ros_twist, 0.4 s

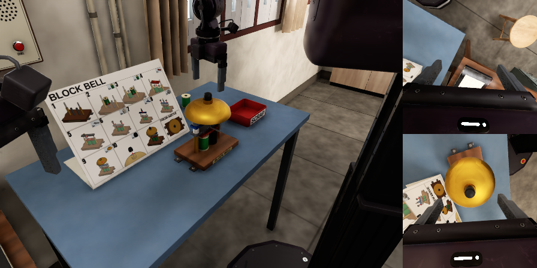R 380 -142 1082, 0 0 -100, -82 57 0, 109. L 451 441 1158, 0 0 -100, 0 100 0, 110. Base. Camera 180 572 1382, 25 -79 -56, -96 -29 0

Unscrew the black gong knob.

right_twist: {linear: {x: -0.002, y: -0.001, z: -0.041}, angular: {x: -0.01, y: 0.00, z: -1.57}}
right_gripper: {position: 0.047}
left_twist: {linear: {x: 0.000, y: 0.000, z: 0.000}, angular: {x: 0.00, y: 0.00, z: 0.00}}
left_gripper: {position: 0.110}
cmd_vel: {linear: {x: 0.000, y: 0.000}, angular: {z: 0.000}}
